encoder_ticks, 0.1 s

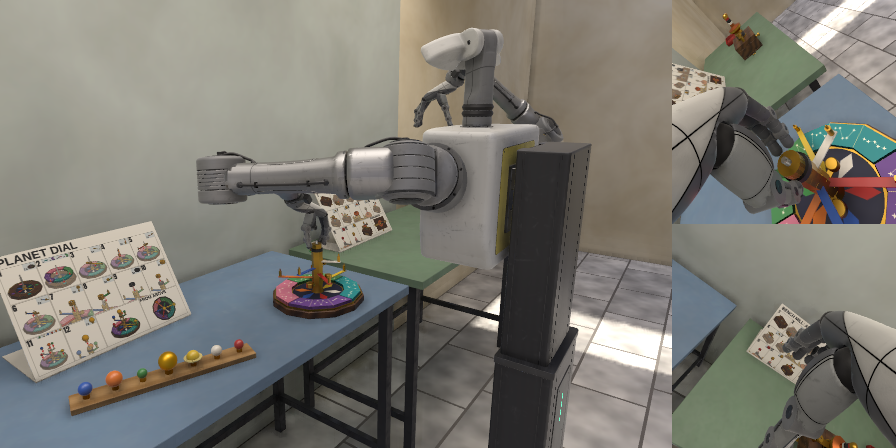R joints -10 90 58 122 98 -99 31, 408 -525 521, 0 0 -100, 100 0 0, 104, tips 9 -10 133, 25 112 135, 7 113 135, -11 113 131. L joints 78 42 -79 111 90 -45 -11, 552 -47 188, 0 0 -100, 5 100 0, 38, tips 14 -24 134, 25 -78 135, 7 -78 136, -11 -43 71. Torso joints 790. Base. Camera -329 1010 611, 58 -77 -26, -80 -60 -1
1940,3070,2711,3436,3164,918,2397,104,9,-10,133,25,112,135,7,113,135,-11,113,131,2941,2521,1146,3311,3077,1531,1922,38,14,-24,134,25,-78,135,7,-78,136,-11,-43,71,790,0,0,2048

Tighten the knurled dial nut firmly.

1940,3071,2710,3436,3163,919,2397,104,9,-10,133,25,112,135,7,113,135,-11,113,131,2841,2519,1195,3401,2733,1456,2349,39,14,-24,134,25,-78,135,7,-78,136,-11,-43,71,790,0,0,2048
